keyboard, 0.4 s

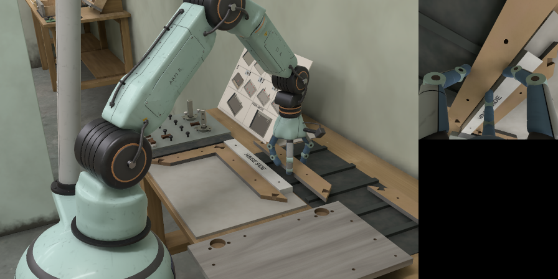R 189 666 1279, 0 100 0, -92 0 -39, 59, tips 0 -43 147, 31 19 146, -28 18 146. Base. Camera 699, -2 41 91, 100 5 0

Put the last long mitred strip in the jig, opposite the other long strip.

> r4 x15 index 1 -1 -1 middle -1 -1 0
